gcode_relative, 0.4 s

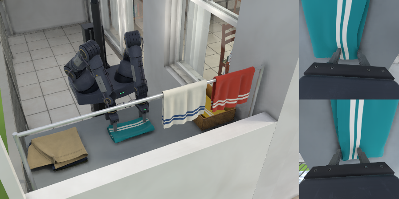R 387 -82 829, 5 0 -100, 100 1 5, 52. L 388 119 829, 6 0 -100, -100 -1 -6, 53. Base. Camera 1794 -497 2143, -72 34 -60, 43 90 0

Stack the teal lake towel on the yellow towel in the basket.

T1 G91 G1 X0.4 Y0.3 Z-7.4 A0.0 B0.0 C0.0 S51.2
T2 G91 G1 X-0.2 Y0.2 Z-3.7
